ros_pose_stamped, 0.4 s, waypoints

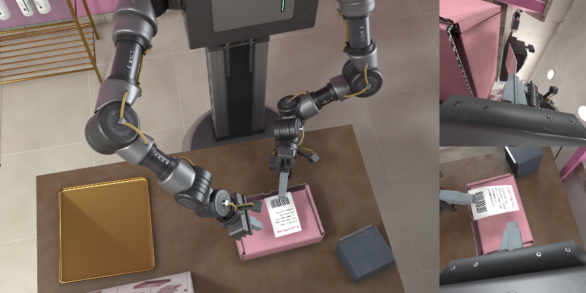R 591 -88 958, 11 54 -83, 99 -3 11, 0. L 508 4 937, 95 -32 0, 0 0 100, 0. Base. Camera 1062 -228 2391, -45 5 -89, 19 98 -4
right_pose: {position: {x: 0.5915, y: -0.0882, z: 0.9585}, orientation: {x: -0.677, y: -0.677, z: -0.241, w: 0.161}}
right_gripper: {position: 0.0000}
left_pose: {position: {x: 0.5078, y: 0.0035, z: 0.9366}, orientation: {x: 0.575, y: 0.413, z: 0.411, w: 0.574}}
left_gripper: {position: 0.0002}
base: {forward: 0.0000, left: 0.0000, turn_left: 0.000}

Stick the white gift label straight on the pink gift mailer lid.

right_pose: {position: {x: 0.5918, y: -0.0879, z: 0.9587}, orientation: {x: -0.677, y: -0.676, z: -0.241, w: 0.161}}
left_pose: {position: {x: 0.5044, y: -0.0063, z: 0.8951}, orientation: {x: 0.591, y: 0.430, z: 0.385, w: 0.564}}
left_gripper: {position: 0.0000}
